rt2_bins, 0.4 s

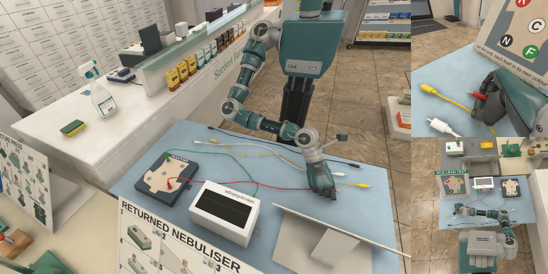R 422 234 -3, -15 40 -91, 94 35 0, 11, tips 17 29 106, 17 66 108, 7 43 74, -10 40 66, -22 39 59. Base. Camera 965 116 669, -61 -45 -66, -51 85 -12

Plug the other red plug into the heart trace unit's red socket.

0 128 128 127 128 128 128 225 128 127 128 128 128 128 128 128 128 128 128 128 128 128 128 128 128 128
